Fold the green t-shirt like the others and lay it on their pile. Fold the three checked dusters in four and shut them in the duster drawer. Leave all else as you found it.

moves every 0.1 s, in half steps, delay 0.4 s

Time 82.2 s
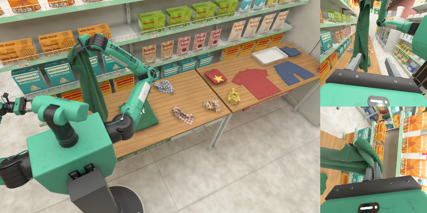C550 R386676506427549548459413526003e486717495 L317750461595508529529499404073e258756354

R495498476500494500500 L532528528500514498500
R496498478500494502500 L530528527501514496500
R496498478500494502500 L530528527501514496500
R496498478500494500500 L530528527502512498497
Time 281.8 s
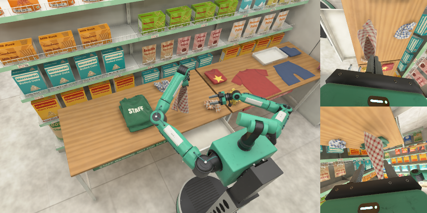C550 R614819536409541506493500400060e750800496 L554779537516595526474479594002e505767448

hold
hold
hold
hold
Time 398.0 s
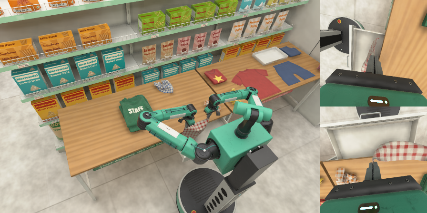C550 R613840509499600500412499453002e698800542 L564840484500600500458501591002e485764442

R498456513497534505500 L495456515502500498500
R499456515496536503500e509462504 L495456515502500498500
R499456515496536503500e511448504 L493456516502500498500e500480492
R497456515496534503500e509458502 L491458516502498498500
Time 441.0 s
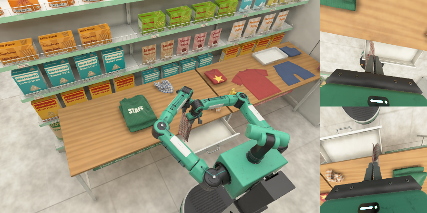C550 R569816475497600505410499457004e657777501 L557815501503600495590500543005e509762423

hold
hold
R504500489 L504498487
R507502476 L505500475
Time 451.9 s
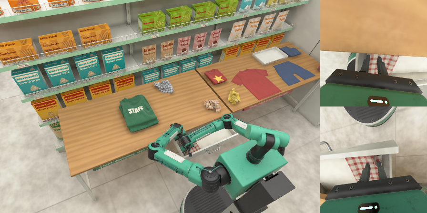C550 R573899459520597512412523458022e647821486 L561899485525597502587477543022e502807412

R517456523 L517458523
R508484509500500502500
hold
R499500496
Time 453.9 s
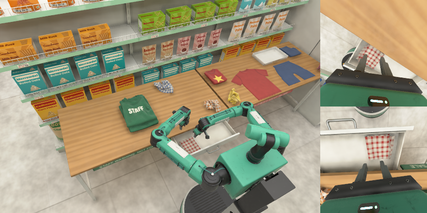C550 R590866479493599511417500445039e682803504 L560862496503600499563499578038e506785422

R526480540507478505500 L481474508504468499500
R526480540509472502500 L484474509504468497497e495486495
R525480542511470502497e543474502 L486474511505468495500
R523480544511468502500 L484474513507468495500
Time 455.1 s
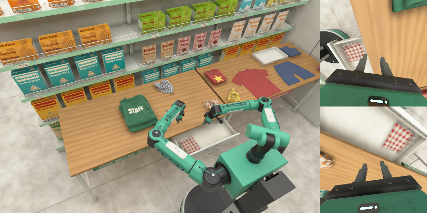C550 R607854507477596518456506410040e711791504 L548846504505599509494491599040e501778417

R510486539508480500500 L488484511504478497500
R507488527506484501500 L494488509504484497500
R505492515502490502500e502492500 L497492505504490497500
R504496507 L498496500502496500500
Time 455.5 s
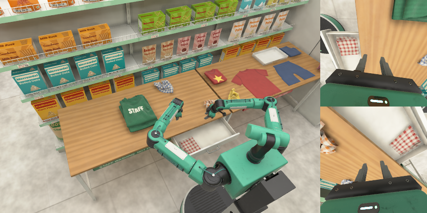C550 R610850519471594517478511403040e719788503 L544841508506599515470488595040e500777416

R500498500
hold
hold
hold
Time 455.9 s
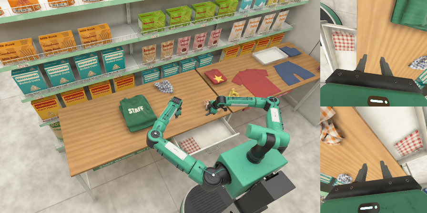C550 R612848526468593517490515402040e722787502 L542838510507598518458487590040e500776415

hold
R499498494 L499498496
hold
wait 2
B501500500
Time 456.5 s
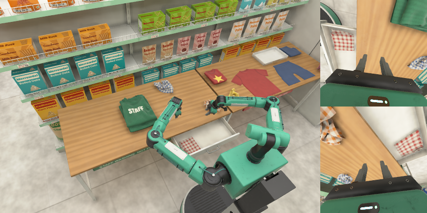C550 R612848526468593517490515402040e721786502 L542838510506598518458486590040e500776415

B506500500
B514499500
B522498500
B529498500
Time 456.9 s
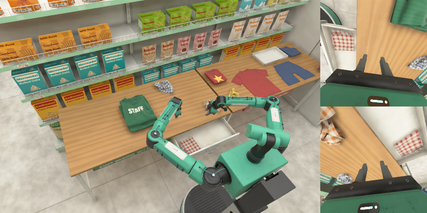C550 R612848526468593517490515402040e721786502 L542838510506598518458486590040e500776415

B535498500
B541497500
B545496500
B549496500
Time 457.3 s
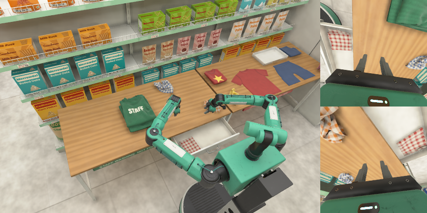C550 R609847532468593517490515402040e719786507 L539838517506598518458486590040e498776420

B552497500
B554496500
B555496499
B555496499
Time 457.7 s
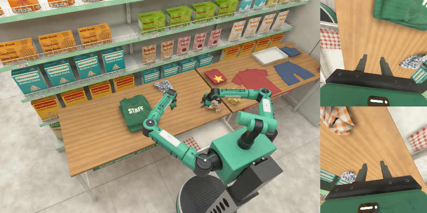C550 R603848549468593517490515402040e713786523 L533838534506598518458486590040e492776436

B553496500
B551496500
B548497500
B543497500
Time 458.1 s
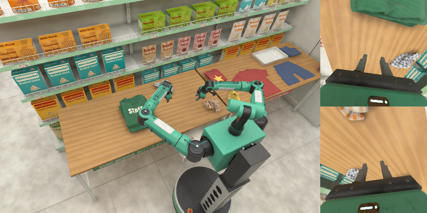C550 R594848571468593517490515402040e705786545 L524839556506598518458486590040e483776458

L499498496 B538497500
B532498500
B526498500
B519499500
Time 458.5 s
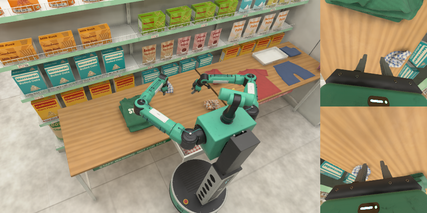C550 R587848591468593517490515402040e697786565 L517839576506598518458486590040e475776478

B511499500
hold
hold
hold
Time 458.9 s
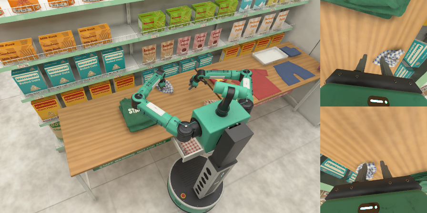C550 R582848603468593517490515402040e692786578 L512839588506598518458486590040e470776492

hold
hold
B502499500
B509496500
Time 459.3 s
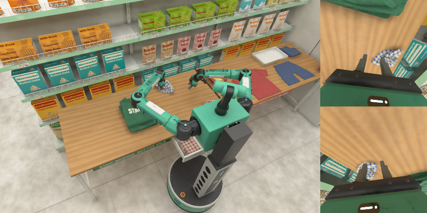C550 R581847604468593517490515402040e691786581 L511838589506598518458486590040e469776494

B520491500
L500500502 B526488501
R501504506 B523489501
B512494500
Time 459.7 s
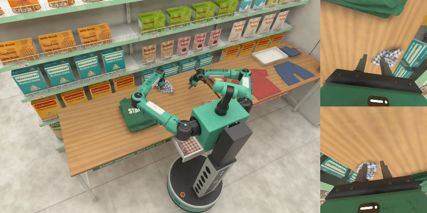C550 R581847605468593517490515402040e691786581 L511838590506598518458486590040e469776495

hold
hold
hold
hold
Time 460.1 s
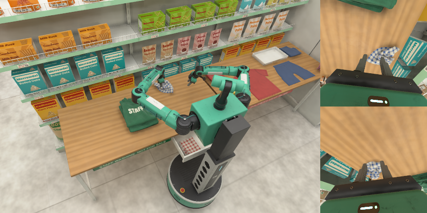C550 R581849617468593516490514401040e690787592 L511840602506598517458487590040e469776505

hold
hold
hold
hold
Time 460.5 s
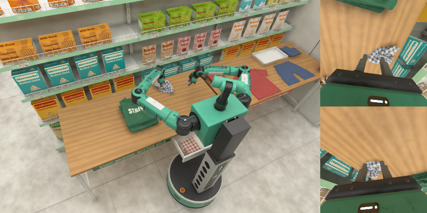C550 R581847615468593518490515402040e691786592 L511838599506598519458486590040e469776505

hold
R501494494497496507500 L505508503500504500500
R502488487495492513503 L508518511498510502503
R507480482494486522500 L513528514496514503500
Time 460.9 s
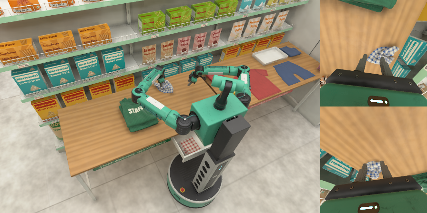C550 R581847616468593517490515402040e691786592 L511838600506598518458486590040e469776505

R506476478491482526495 L515534515496516503495
R507476476489482529500 L518538517497518505500
R505474475490482531500 L516538519497518505497
R505474475492482530500 L516538519497518505500
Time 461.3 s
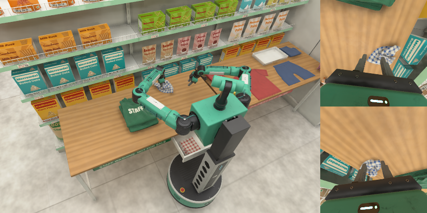C550 R581846614461591513494512401043e693787591 L512841602506598517462487592043e470777507

R505474475491482528500 L516538519497518505500
R505472475489482529500 L514536520496518503500
R507470476489482529497 L514536520496518503500e537518531
R507472476489484529500 L514534520497518505500
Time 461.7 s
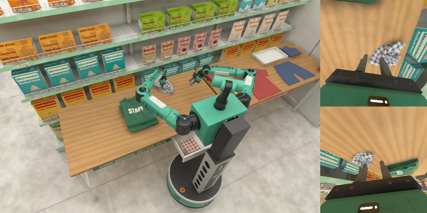C550 R583841609441581501505505400038e704790586 L516850606506599513475489596037e475781513

R507470474490484531497e523520481 L512534518497518505497
R509470472492482530500 L512536518496518503507
R509470474491482528500 L514536520498518502500
R507472474489482529500 L516534519499518504500
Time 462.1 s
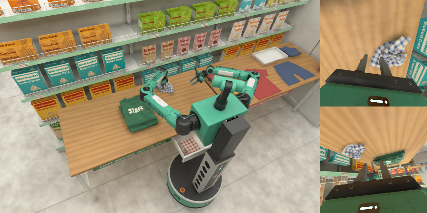C550 R584836605428568488517501401037e712794582 L519857610505599510487491599037e482786519

R509472474489482529500 L514534520497518505500
R509474476491484526500 L511532516497516505500
R508476480495486524503 L511528514498514502500
R505480483495488517500 L508522509498510502503
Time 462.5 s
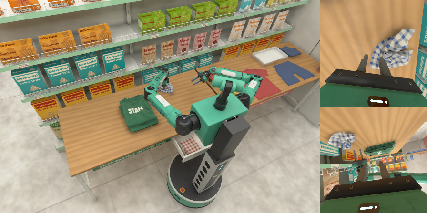C550 R586829599417548473530499405034e717798577 L522866616503600506503494600034e490790525

R504486487496492513496 L505514505498508502500
hold
R499496496 L500500498502500500496
L499498496502500500500
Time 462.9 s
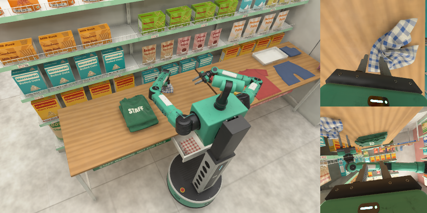C550 R588824595413530461541500409037e719804574 L525873620501600503515497599034e499795529

L499498496
hold
hold
hold
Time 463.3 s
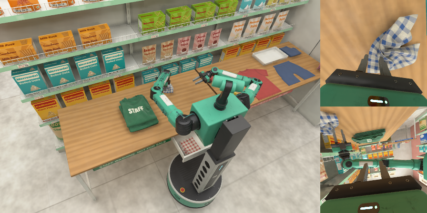C550 R589823594413526458543501410033e719806573 L526875621501600503517497599033e502796531

L505514497500496500500
L511530496500494500500
L515538493500492500500
L513532493500492500500
L507520495
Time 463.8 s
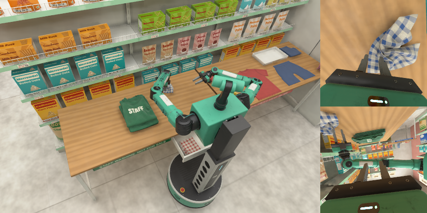C550 R589823594413526458543501410033e719806573 L526875621501600503517497599033e502796531

hold
hold
hold
hold
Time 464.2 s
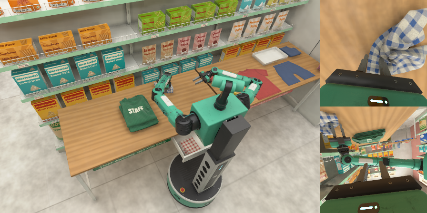C550 R589823594413526458543500410033e719806573 L529883620501600503511497599033e505801531

hold
L500500498
L502502498
L502504498
L499504496
L499504496
L499502496
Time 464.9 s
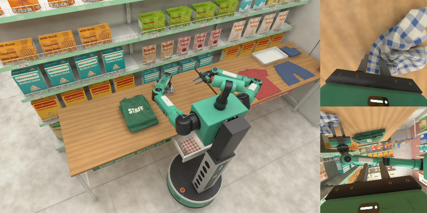C550 R589823594413526458543501410033e719806573 L529883620500600503511497599033e506801531

L500502498
L500504498502502502490
L500504500500502502490
L500504502500500500496
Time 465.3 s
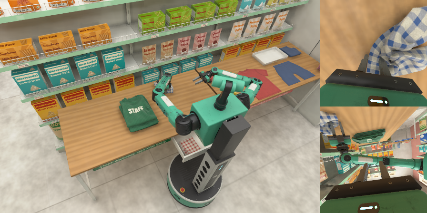C550 R589823594413526458543501410033e719806573 L529884620500600503511497599033e506802531

L501504504
L501504504500500500490
L500504502
L500502502502500500494
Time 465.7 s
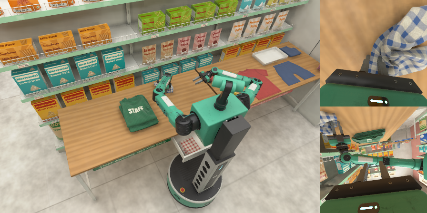C550 R589823594413526458543501410033e719806573 L529885621500600503512497599023e507802532

L500502502
L501502504500500500495
L501504504
L500502502
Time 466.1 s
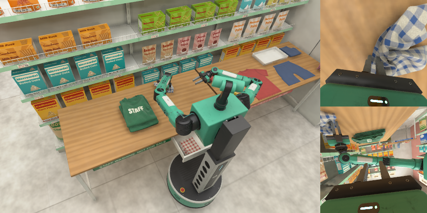C550 R589823594413526458543501410033e719806573 L529885622500600503512497599013e509803532

L500502500
hold
hold
L499504496
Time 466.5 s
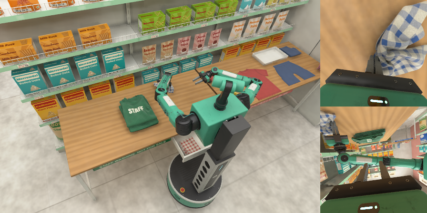C550 R589823594413526458543501410033e719806573 L529885624500600503512497599002e511803533

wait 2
L499486486500498500500
L499466476498496500500
L498440468498494500500
L500424461496494499500
L504418458496492499500e454454485
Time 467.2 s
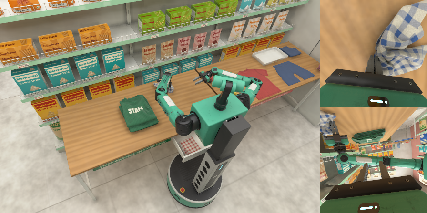C550 R589823594413526458543501410033e719806573 L529885624500600503512497599002e512803533

L506420460498490498500e458452484
L506422460501490496500
L508422460507488495500
L508422460509486494500
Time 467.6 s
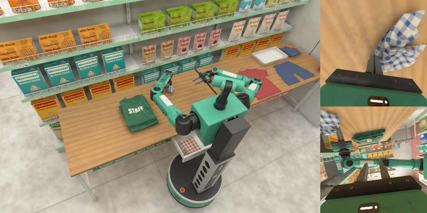C550 R589823594413526458543500410033e719806573 L529876619499600502509498600002e501797530

L508420460509486494500
L511422461509488494500e462462471
L513422461509488494500e466460472
L510420459509488494500e467462470
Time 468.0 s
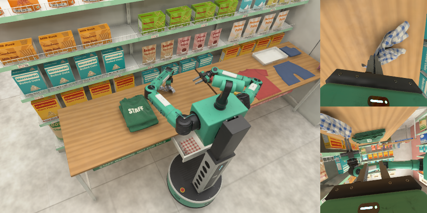C550 R589823594413526458543501410033e719806573 L531858610501600504501496600002e489787524

Re495496505 L510420457509488494500
L510420457509486494500
R500498498500500500500 L510418457509486494500
L510422457507488495500
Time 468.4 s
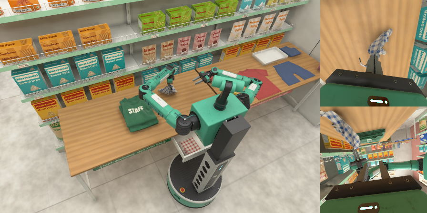C550 R589823594413526458543500410033e719806573 L533841602504599512491489599002e480779517

L510424459507488493500
L508426460507486493500
L510426459509486492500e482468471
L512424459509488492500e484466473
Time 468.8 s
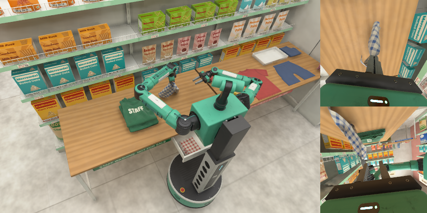C550 R589823594413526458543500410033e719805573 L535824593507598519481482596002e473771510

L510424459507488493500e486470472
R499498496 L508434460507488493500e489474476
L507442466507490495500
L505454473505492495500
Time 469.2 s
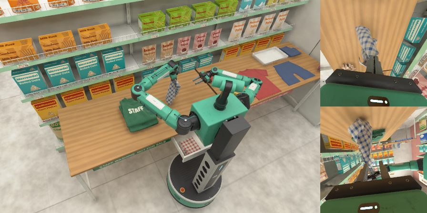C550 R589823594413526458543500410033e719805573 L537808585510596526470478593002e468764503

L504468479
L502484487
hold
L500498498
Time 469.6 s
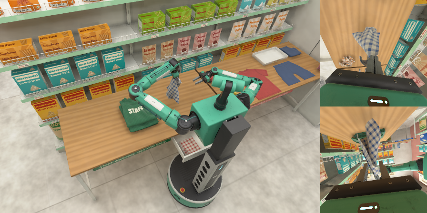C550 R589823594413526458543500410033e719805573 L539794577512594532461475589002e465758497

hold
L499498496502498500500
hold
hold
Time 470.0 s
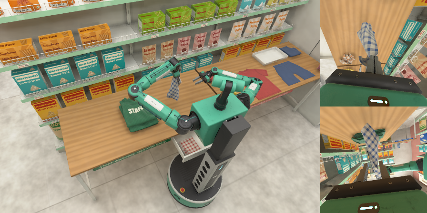C550 R589823594413526458543500410033e719805573 L540790574512594533459475588002e465756496

L500498498
hold
hold
hold
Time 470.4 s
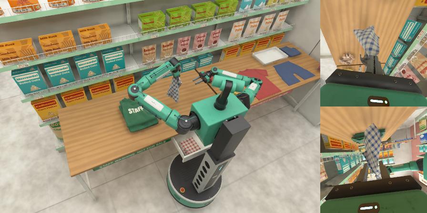C550 R589823594413526458543500410033e719805573 L540790574512593534459474587002e465756495

hold
hold
hold
hold
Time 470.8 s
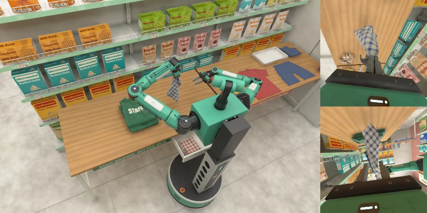C550 R589823594413526458543500410033e719805573 L540790575512593534459474587002e465756495

hold
hold
hold
hold
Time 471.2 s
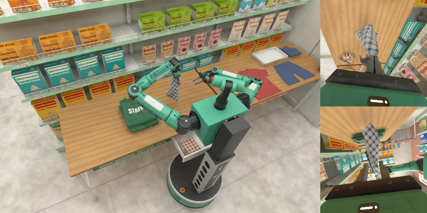C550 R589823594413526458543500410033e719805573 L540790574512593534459474587002e465756495

hold
hold
hold
hold
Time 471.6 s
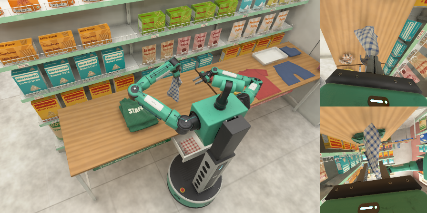C550 R589823594413526458543500410033e719805573 L540790575512593534459474587002e465756495

hold
hold
hold
hold
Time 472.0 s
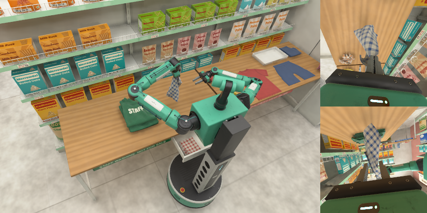C550 R589823594413526458543500410033e719805573 L540790575512593534459474587002e465756495

hold
hold
hold
hold
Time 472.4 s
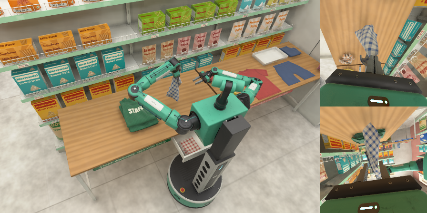C550 R589823594413526458543500410033e719805573 L540790575512593534459474587002e465756495

hold
hold
hold
hold
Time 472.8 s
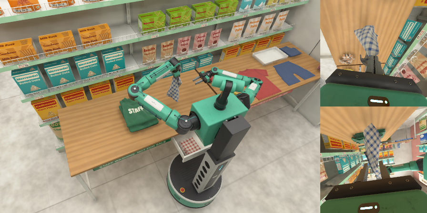C550 R589823594413526458543500410033e719805573 L540790575512593534459474587002e465756495

hold
hold
hold
hold
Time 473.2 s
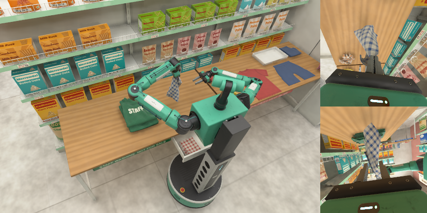C550 R589823594413526458543500410033e719805573 L540790575512593534459474587002e465756495

R496494499500500500503 L500498498500492498500
R492490500500502500500 L498498500500484498500
R487486498500504500496 L499498504500476498500
R484482499500504500500 L499500506499468496500
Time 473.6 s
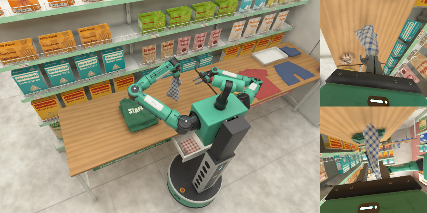C550 R589823594413526458543500410033e719805573 L540790575512593534459474587002e465756495

R484482501500504500500 L499500506499466496500
R482482502500506500500 L497498505499466496500e512486510
R482482502500506500500 L497498505499466496500
R484480499500506500500 L499498504499466496500
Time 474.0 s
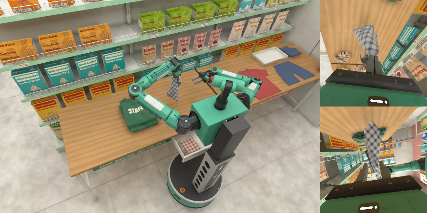C550 R587821595412526460542500409031e719805574 L540790576509593534447475581002e465756496

R484480499 L499498506499466496500
R484482501502504500503 L499500506499466496500
R482482502502506498500 L499500506499466496500
R482480500500506500495 L499498504499466496500
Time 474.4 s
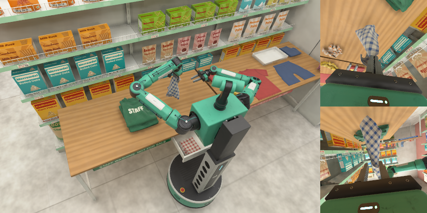C550 R583817596411526463538500408031e717804576 L540790577503594535427478565002e468753498

R482480500500506500500 L499496504499466496500
R482480500 L499498504499466496500e515486513
R484482499500504500500 L497500505499466496500
R484482501500506500500 L497498505499466496500
